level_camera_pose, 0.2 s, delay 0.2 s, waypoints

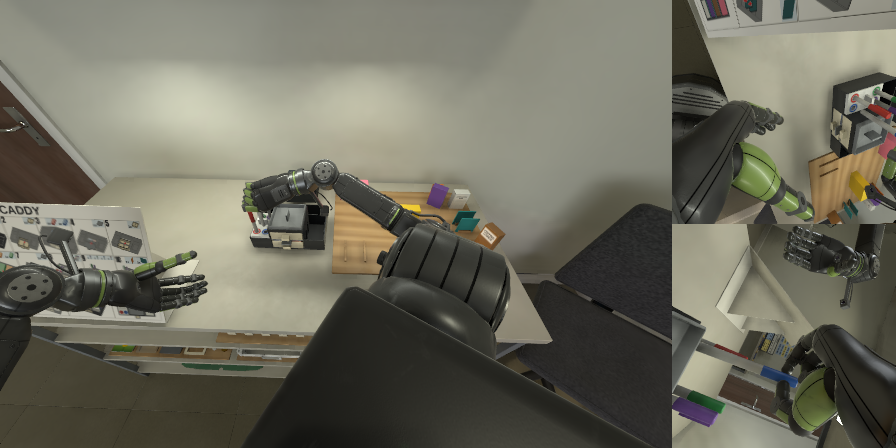R -233 422 492, -80 31 51, -54 -1 -84, 1, tips 18 35 105, 19 58 108, 7 45 63, -10 44 56, -22 41 51. L -298 438 274, 83 20 52, 28 -96 -8, 96, tips 15 12 123, 21 -106 124, 4 -106 125, -13 -107 122, -28 -104 102. Base. Head -58 47. Camera 620, 0 73 68, 100 0 0
R442605373420531551446499416001t500500500i500500500m500500500r500500500l500500500 L425609319583520552528404492096t500500500i500500500m500500500r500500500l500500500 B500500500 E500500

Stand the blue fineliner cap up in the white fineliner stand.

R442608373420531551446499416001t500498501i501496497m500500501r500499502l501500501 L426610318 E502500
